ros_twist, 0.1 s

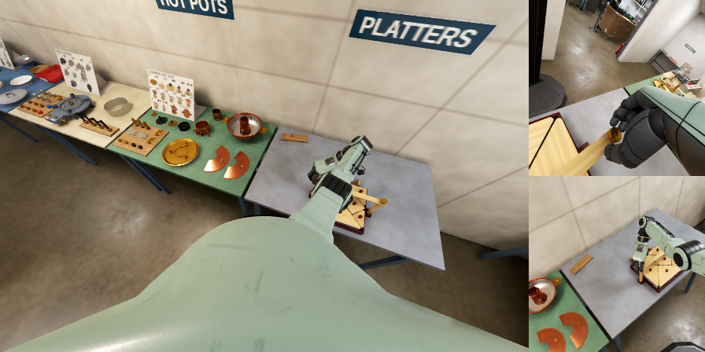R 574 -296 999, 0 0 -100, -8 100 0, 33, tips 18 30 149, 31 82 150, 8 82 150, -13 48 80. Base. Camera 99 -1 1792, 54 -1 -84, -1 -100 0

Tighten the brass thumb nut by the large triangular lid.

twist: {linear: {x: 0.000, y: 0.000, z: 0.000}, angular: {x: 0.00, y: 0.00, z: 0.00}}
gripper: {position: 0.024}
thumb: {thumb_x: 0.000, thumb_y: 0.000, thumb_z: 0.000}
index: {index_x: 0.000, index_y: 0.000, index_z: 0.000}
middle: {middle_x: 0.000, middle_y: 0.000, middle_z: 0.000}
ring: {ring_x: 0.000, ring_y: 0.000, ring_z: 0.000}
cmd_vel: {linear: {x: 0.000, y: 0.000}, angular: {z: 0.00}}
